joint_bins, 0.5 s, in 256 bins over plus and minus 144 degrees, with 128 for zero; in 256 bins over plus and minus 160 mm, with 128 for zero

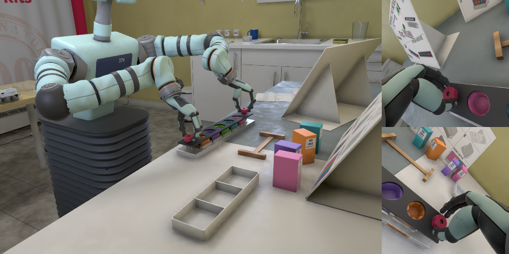R joints 78 58 -51 110 83 -112 111, 598 -180 62, 0 -1 -100, 98 -22 1, 30, tips 13 20 104, 20 63 106, 5 63 105. L joints 102 44 -78 90 100 -122 152, 628 129 58, 0 0 -100, -72 -70 -1, 21, tips 13 -23 104, 20 -57 105, 5 -57 105. Torso joints 131. Base. Camera 1070 -880 384, -52 79 -33, 84 54 -5

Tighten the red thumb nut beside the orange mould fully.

128 128 128 128 128 128 128 70 128 131 128 128 123 128 128 120 129 128 128 128 128 128 128 128 20 128 128 128 128 128 128 128 128 128 128 128 128 128
